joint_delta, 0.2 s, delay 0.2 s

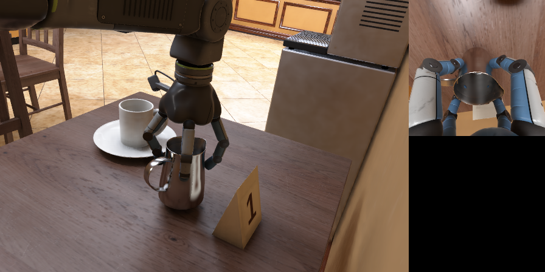R joints -46 -70 -100 84 111 -83 -129, 19 -558 96, 0 0 -100, -25 -97 0, 69, tips 0 -43 146, 42 0 146, 0 42 146, -42 0 146. Camera -464 -422 411, 84 -29 -46, -27 -96 11

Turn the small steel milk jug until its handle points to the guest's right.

R503495508509493496286485t500521493i468501488m500468488r532500488
